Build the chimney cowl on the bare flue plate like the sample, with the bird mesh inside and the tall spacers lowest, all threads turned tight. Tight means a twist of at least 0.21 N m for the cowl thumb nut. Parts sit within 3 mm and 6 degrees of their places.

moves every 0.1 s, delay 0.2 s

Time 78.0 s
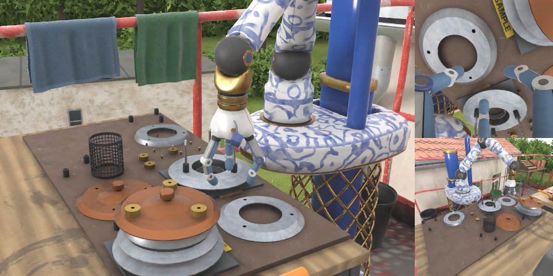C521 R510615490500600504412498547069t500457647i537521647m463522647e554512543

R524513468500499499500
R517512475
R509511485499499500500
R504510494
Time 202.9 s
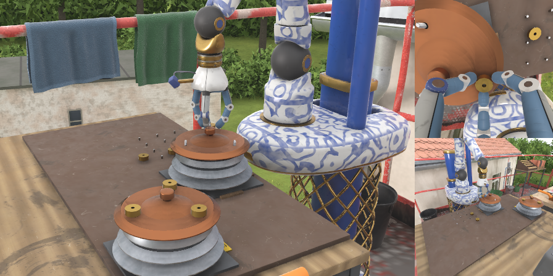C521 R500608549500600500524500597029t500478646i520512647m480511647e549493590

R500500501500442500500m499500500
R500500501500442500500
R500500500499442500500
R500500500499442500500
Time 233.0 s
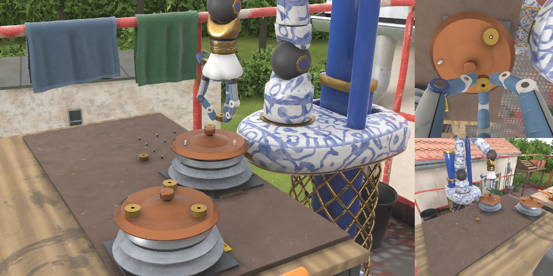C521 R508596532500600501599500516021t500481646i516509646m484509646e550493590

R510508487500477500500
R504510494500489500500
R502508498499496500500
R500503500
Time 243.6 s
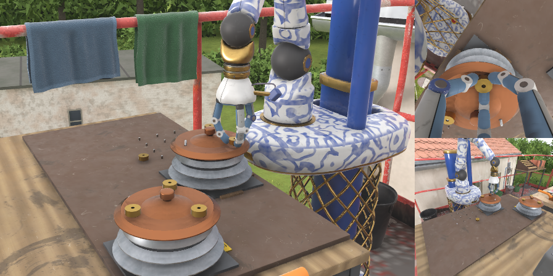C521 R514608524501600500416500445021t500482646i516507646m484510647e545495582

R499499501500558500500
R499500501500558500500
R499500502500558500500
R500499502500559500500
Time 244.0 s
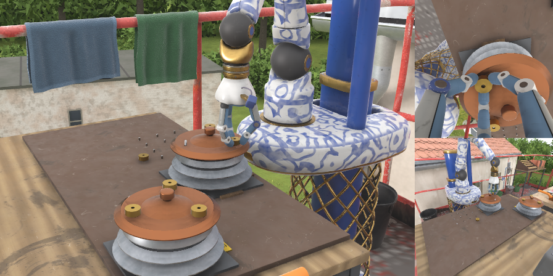C521 R514608524501600500405501531021t500482646i516507646m483509647e546495581

R500499501500558500500
R500500501501558500500
R501500501501558500500
R501499501500554500500
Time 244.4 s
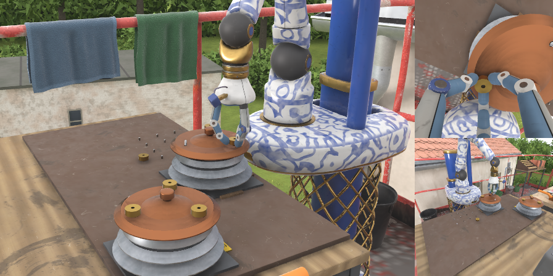C521 R514608524500600500465501594021t500482646i515508646m483509647e547495581

R501499500500533500500
R501500500500511500500
hold
hold
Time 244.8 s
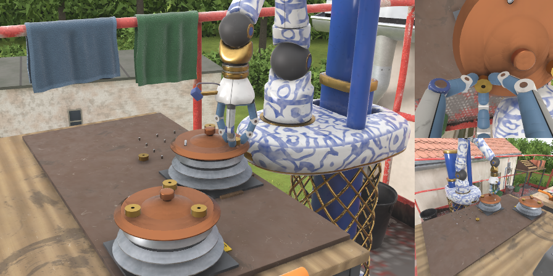C521 R514608525500600500527500596021t500482646i515508646m483509647e547495580

Rt500506497i491498496m509494495
R501499500500497500500t500501500i499500500m501500500
R501499500500494500500t500499500i501500500m499500500
R501499500500489500500t500498500i501501500m499501500
R501499500500474500500t500498500i501501500m498501500
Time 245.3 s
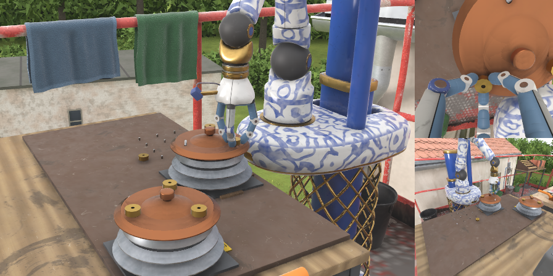C521 R514608525500600500527500596021t500481646i516508646m482510647e547495581

R500498500500458500500t500498499i502501499
R500499500500449500500t500496499i505503499m497502499
R500500500500444500500t500497500i504503500
R499500501500443500500
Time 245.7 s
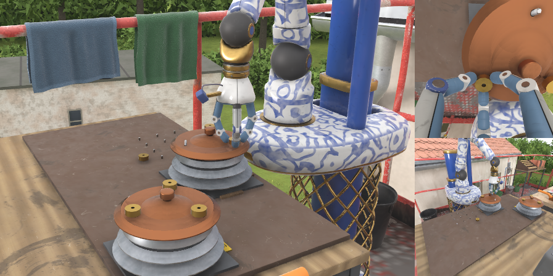C521 R514608524500600500497500600027t500478647i518510647m481511647e547495581

R499499501500443500500
R500499500500442500500
R500500500500442500500
R500500500500442500500
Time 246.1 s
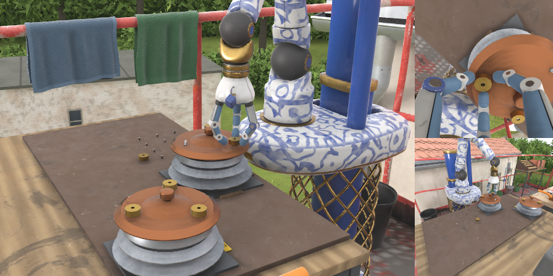C521 R514608525500600500416500555034t500475646i522512647m478512646e546495581

R500500500500443500500
R500500500500443500500
R499500500500442500500
R500500500500442500500
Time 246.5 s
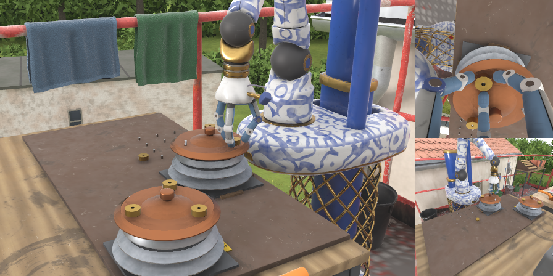C521 R514608524500600500405500469034t500475646i522512647m478512646e546495582

R500500500500443500500
R500500500500443500500
R500499500501442500500
R499499500501442500500
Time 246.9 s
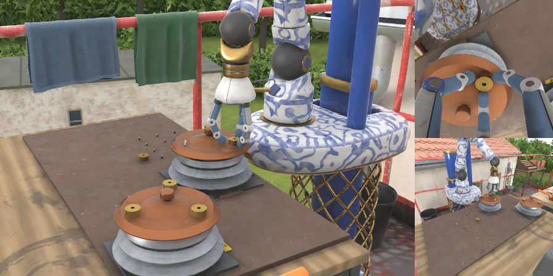C521 R514608525500600499454500411034t500475646i522512647m478512646e545495582

R500500500500442500500
R500500501500443500500
R500500501500443500500
R500501500500442500500
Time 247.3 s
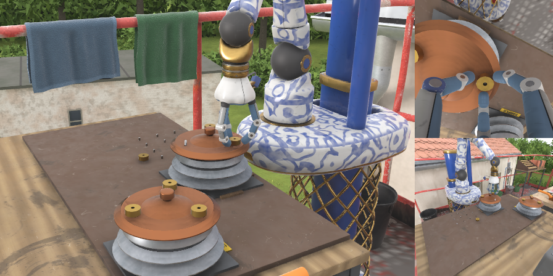C521 R514608524500600500550499413034t500475646i522512647m478512646e544495582

R500501500500442500500
R500501500500443500500
R500501500500443500500t500502500i497499500m502499500
R500500500500442500500t500504500i495497500m504498500
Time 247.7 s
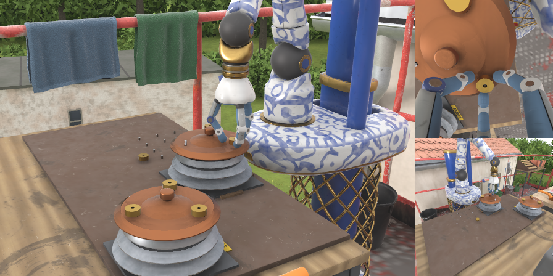C521 R514608525501600500599499484034t500475646i522512647m478512646e544495583

R500500500500446500500t500504500
R500500500500467500500t500504500i495497499m504498500
Rt500504500i495497500m500501500
R500500501500499501500t500504500i498499500
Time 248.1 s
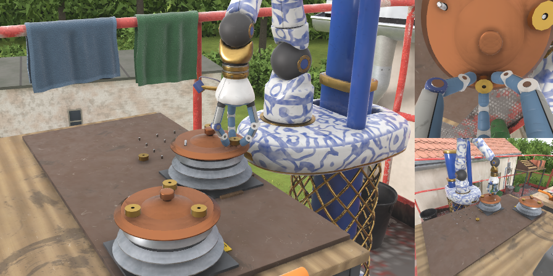C521 R514608524501600500582500557028t500478646i519511647m480511646e542495583

R500500501500504501500t500502499i496498498m505498498
R500500500500525500500t500506497i491495495m512494495
R500500500500547500500t500509495i488493493m514492493
R500500500500556500500i488495494m512491494
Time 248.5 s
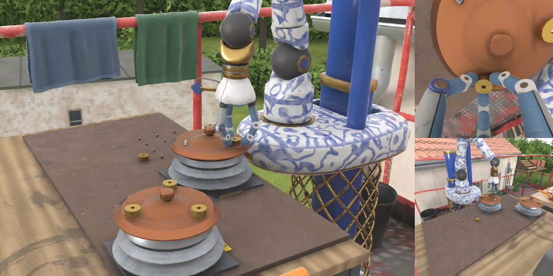C521 R514608524500600500570500571024t500481647i516509647m480511647e543495583

R500499500499558500500t500509496i486495493m513490493
R500499500499558500500t500510495i484495492m514488492
R499499499500558500500t500511495i483494491
R499499499500558500500i483495491
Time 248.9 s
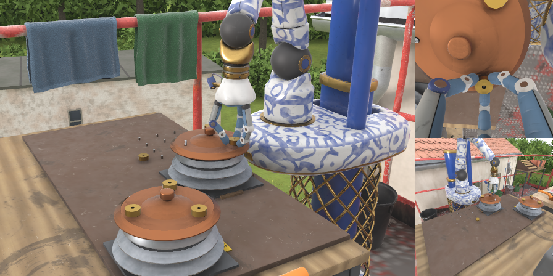C521 R514608525500600500600500498021t500482646i516507646m483511646e543495583

R499499499500558500500m514487492
R499499499500558500500
R498499499500558500500
R498499499499558500500
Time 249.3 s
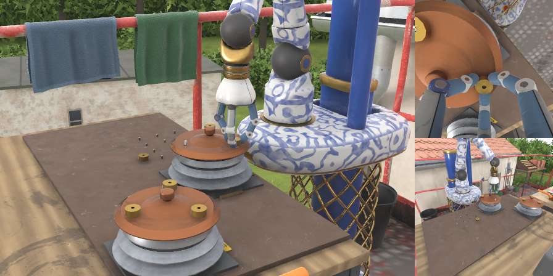C521 R514608525501600500561500421021t500483645i516507646m483511646e544495582

R498499499499558501500i481496491m512487492
R498499500500558500500
R497499500500558500500
R497499500500558500500
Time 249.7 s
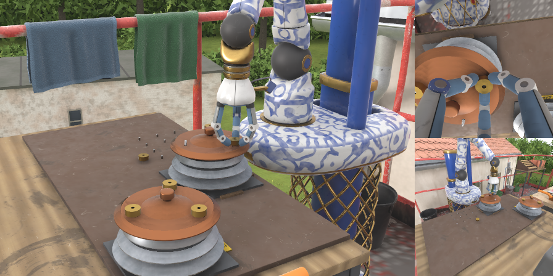C521 R515608525500600500477500403021t500482646i516507646m484511646e545495582

R498499501500559500500
R498499501500559500500i482498491m512487492
R498499501500558500500
R498499502500558500500
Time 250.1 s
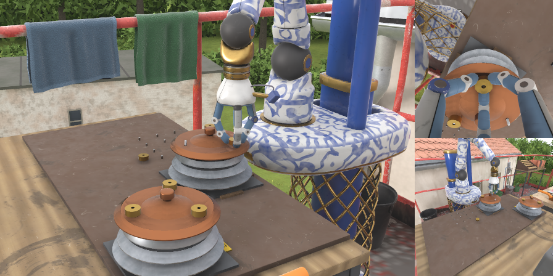C521 R514608524501600500415501447021t500482646i516507646m483510646e545495581

R499499502500558500500
R499499502500558500500
R500499502500558500500
R500499502501558500500
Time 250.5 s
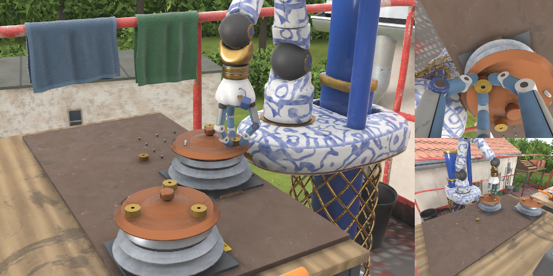C521 R514609524501600500406501534021t500481646i515508645m482509646e546495581

R500499502501558500500
R501499502500558500500i484497493m514489492
R501499501500554500500
R501499501500533500500
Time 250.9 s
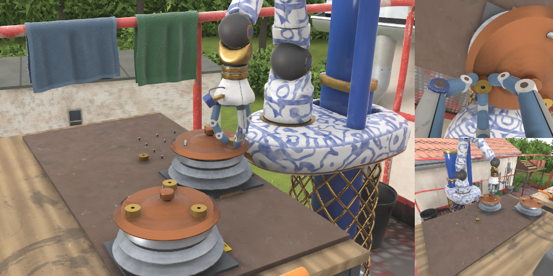C521 R514609524501600500467500595021t500481646i514508645m481509646e546495580

R501499500500511500500
hold
hold
Rt500506497i492498496m508494496
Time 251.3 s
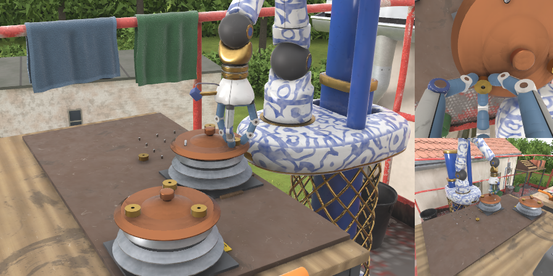C521 R513609525501600499530501595021t500482646i514508646m481509646e547495580

R501499500500497500500t500499500i499500500m501500500
R501499500500494500500i501501500m499500500
R501498500500489500500t500499500i501501500m499500500
R501498500500474500500t500498500i501501500m498501500
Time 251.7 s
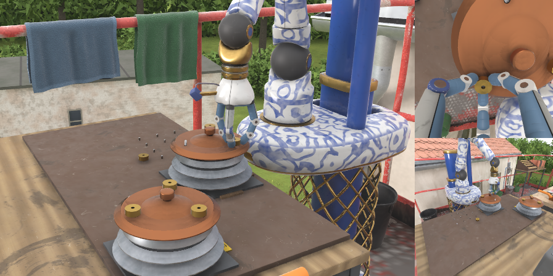C521 R514609525501600499529500596022t500481646i515508646m481510646e547495580

R500498500500459500500t500498500i501501500m498501500
R500499500500449501500t500497500i502501499m498501500
R500500500500444501500t500498500m499500500
R500500501500443500500i502501500
